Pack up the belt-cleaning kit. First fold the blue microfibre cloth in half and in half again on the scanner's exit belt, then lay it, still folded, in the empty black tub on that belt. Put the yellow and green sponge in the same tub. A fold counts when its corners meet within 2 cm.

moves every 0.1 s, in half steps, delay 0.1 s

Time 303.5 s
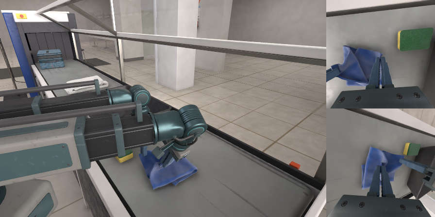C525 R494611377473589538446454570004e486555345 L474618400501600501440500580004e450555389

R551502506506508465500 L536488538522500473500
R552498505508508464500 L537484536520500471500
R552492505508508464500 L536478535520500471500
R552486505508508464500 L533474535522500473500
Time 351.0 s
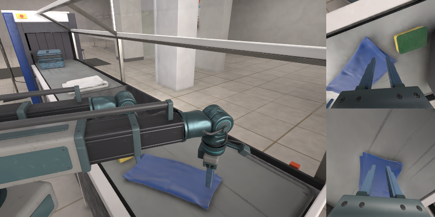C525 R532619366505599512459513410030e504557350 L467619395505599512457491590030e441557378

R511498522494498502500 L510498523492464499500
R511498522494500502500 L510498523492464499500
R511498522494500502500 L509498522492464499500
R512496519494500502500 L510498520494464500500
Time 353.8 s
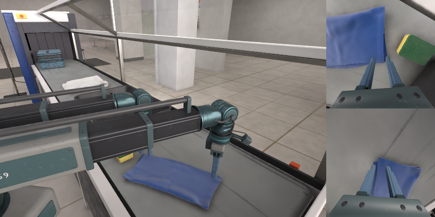C525 R540626379500600500459500409030e516563368 L474626408500600500409500541030e451563396

L499508499
R499496499
hold
hold
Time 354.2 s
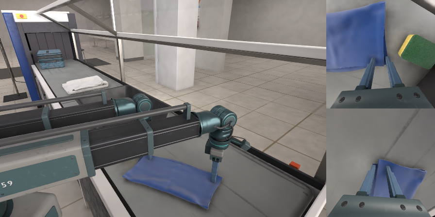C525 R540629379500600500459500409030e516566368 L474629408500600500409500541030e451566396

hold
hold
R497498500 L499498499
hold
hold
R499496499
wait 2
R499496499500500500470 L497496500500500500490
L497496500500500500490
L500496500500500500490
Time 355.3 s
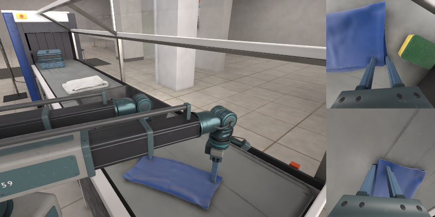C525 R540630379500600500459500409030e516567368 L474629408500600500409500541030e451567396

hold
L499496499500500500490
L497496500500500500490
L497496500500500500490
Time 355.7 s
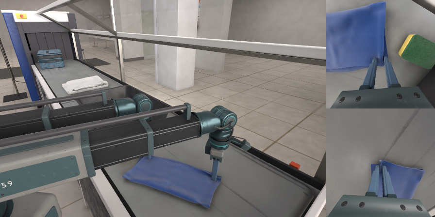C525 R540630379500600500459500409003e516567368 L474629408500600500409500541015e451567396

L497498500500500500492
L497498500500500500495
hold
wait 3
L497498500500500500490
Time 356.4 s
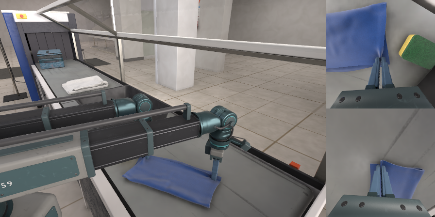C525 R539630379500600500459500409003e516567368 L474629408500600500409500541005e451567396

hold
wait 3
R499494501 L496496501
R499484501e500488500 L496486501e501488499
R500470503e501474501 L496470501e501474499
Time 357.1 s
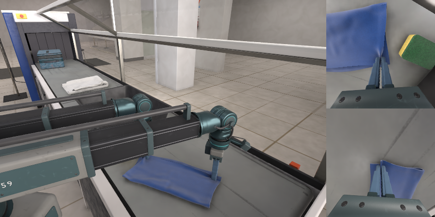C525 R539629379500600500459500409003e516567368 L474629408501600500409501541004e451567396

R500458500e501462501 L496460501e501462499
R499460499e500464500 L497460500e501464499
R499474499e500478500 L497474500e501478499
hold
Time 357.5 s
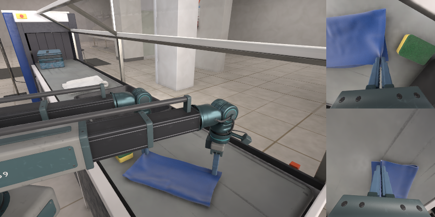C525 R539622379500600500459500409003e516559368 L474622408500600500409500541004e451559396

hold
hold
hold
R499494499513500494500 L496494498516500494500
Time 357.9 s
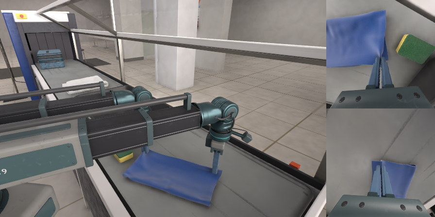C525 R539622380500600500459500409003e516559368 L474622408500600500409500541004e451559396

R499490499528500486500 L495490497529500488500
R496484496534500484500 L492484494535500485500
R493480498534500484500 L492480494534500484500
R493476498534500484500 L491476492534500484500
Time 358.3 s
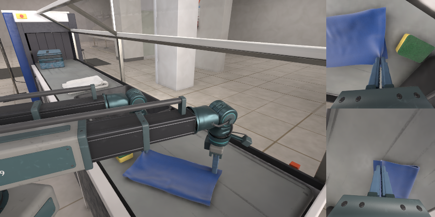C525 R539621379507598516460517410003e511559360 L473621407507598516409500541004e446559387

R493470498535500482500 L486470491535500485500
R487464498536500484500 L482464489535498485500
R483460496535500485500 L478462487533498486500
R486464496526500487500 L479466489526500487500
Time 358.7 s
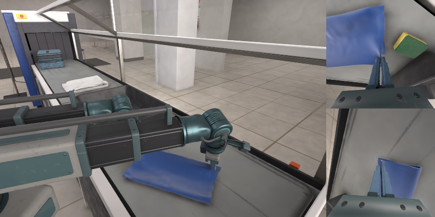C525 R537616379518590540463544418003e502559346 L471616406518590540409500541004e436559372

R490474498519500491500 L485472492519500491500
R494484500 L490484495510500496500
hold
L499496501500500500500
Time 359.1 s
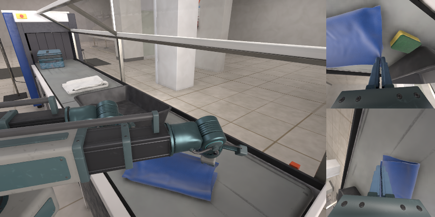C525 R535611379523582552467557425003e496559339 L468611404524582552409500541004e429559363

hold
hold
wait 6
R499498499 L497500500
R499510499e500514500 L497512500e501514499
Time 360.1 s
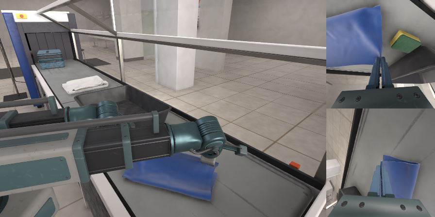C525 R535611379523582552467557425003e496559339 L468611404524582552409500541004e429559363

R500522500e500528500 L497524500e501528499
R500528500e500532500 L499530499e501532499
R499518499e499524499 L499520499e501524499
R499504499 L497506500
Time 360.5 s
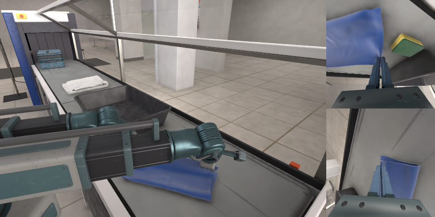C525 R535616379523582552467557425003e496564339 L468616404524582552409500541004e429564363

hold
hold
hold
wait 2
R502514506487500503500 L501516507487500506500
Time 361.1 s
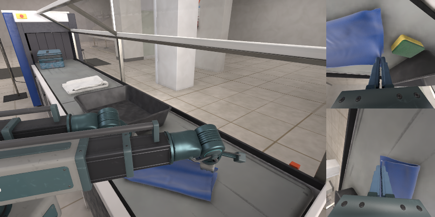C525 R535617379523582552467557425003e496565339 L468616404524582552409500541004e429565363

R503530513472500511500 L505532514474500513500
R506536516467500514500 L506536519465500515500
R505530512465502515500 L505530514465500515500
R502524509465500515500 L504524510466500516500
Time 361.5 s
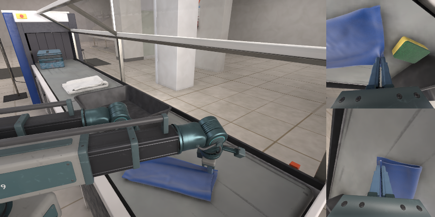C525 R536623381516592536463539416003e501565348 L469623407516592535409500541004e434565373

R502518509465500515500 L502520509466500516500
R502514509465500515500 L501514507465500515500
R502508509468500515500 L500508506467500514500
R502502506475500511500 L500504506475500511500
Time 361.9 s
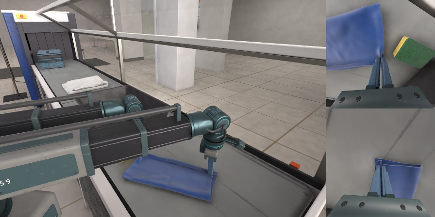C525 R537628383505599511460512409003e509565364 L470627409506599511409500541004e443565388

R501498504483500507500 L500500503484500509500
R499496501490500504500 L499496499491500505500
L499496499
hold
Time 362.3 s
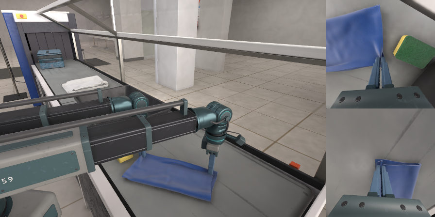C525 R537628384500600500460500409003e514565372 L470628409500600500409500541004e448565397

hold
R500492500 L497492500
R500480500e503484500 L497480500e501484501
R499466499e501470501 L497466500e501470501
R499460499e500464500 L499460499e503464500
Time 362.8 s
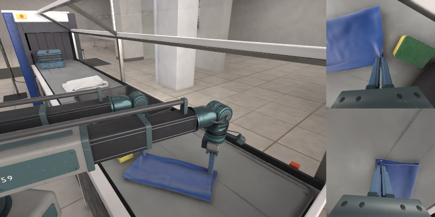C525 R537626385500600500460500409003e514562373 L470626409500600500409500541004e448562397

R499468499e500472500 L499468499e503472500
R499484499
R499494499
hold
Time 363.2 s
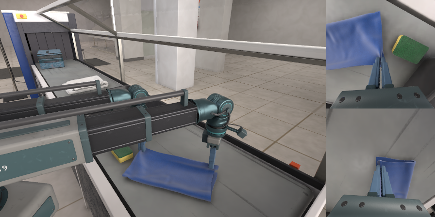C525 R537621384500600500460500409003e514558373 L470621409500600500409500541004e448558397

hold
R485494468 L485496468
R471494434 L470496436
R465494419 L464494420
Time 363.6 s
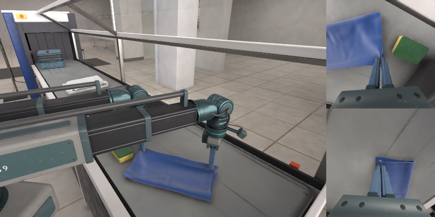C525 R537621382500600500460500409003e513558370 L470621407500600500409500541004e447558395

R467496423 L464496423
R468496424 L467496423
R469496426 L468496427
R475496439 L472496442
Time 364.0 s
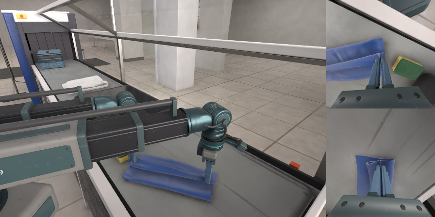C525 R529621363500600501460501409003e504558352 L462621388500600501409500541004e437558376

R483496459 L480496459
R490496480 L490498480
R496496493
hold
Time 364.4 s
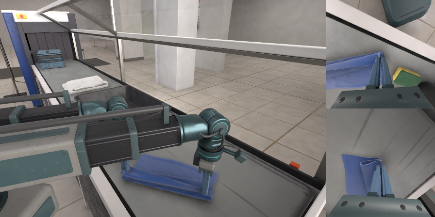C525 R526621356500600501460501409003e501558348 L458621381500600500409500541004e435558371

hold
L497496500
R500488500e501492501 L497488500e500492500
R499472499e501476501 L497474500e501476501
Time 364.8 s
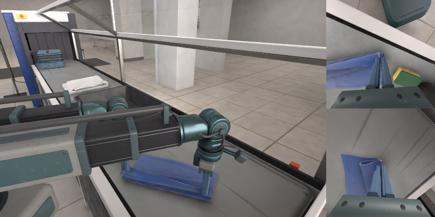C525 R526621356500600500460500409003e501558348 L458621381500600500409500541004e435558372

R499456499e501462501 L497456500e501462501
R499444499e501456501 L497444500e501456501
R500438500e501454501 L497440500e501454501
R497438500e501456501 L497438500e501456501
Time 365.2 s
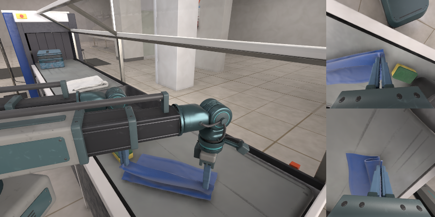C525 R526613356500600500460500409003e501551348 L458613381500600500409500541004e434551372

R497438500e501456501 L497438500e501456501
R499438499e501456501 L499440499e503456500
R500442500e503456500 L499442499e503456500
R499452499e503456500 L497452500e501456501
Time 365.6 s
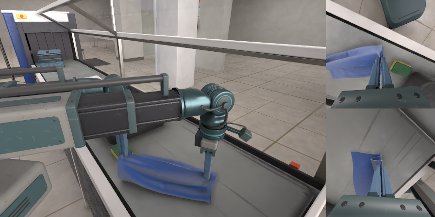C525 R526603356500600500460500409003e501541348 L459603381500600500409500541004e434541372

R499468499e503472500 L497470500e501472501
hold
hold
hold
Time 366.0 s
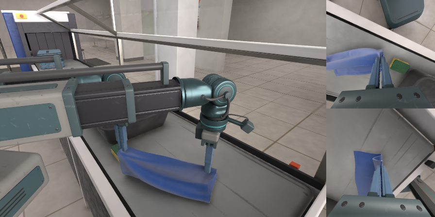C525 R526598356500600500460500409003e501535347 L458598381500600500409500541004e434535372

hold
hold
hold
R489496478 L489496478
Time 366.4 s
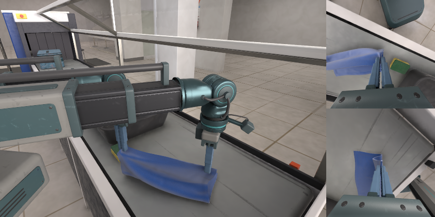C525 R526598356500600500460500409003e501535347 L459598381500600500409500541004e435535372

R479496455 L477496456
R472496442 L472496444
R474496446 L473496449
R481496458 L480498459
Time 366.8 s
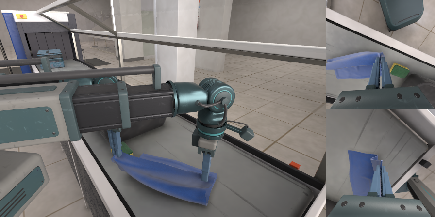C525 R522598347500600501460501409003e497535341 L455598372500600501409500541004e431535365

R488496471 L486498472
R492496485 L491498487
R496496496
hold
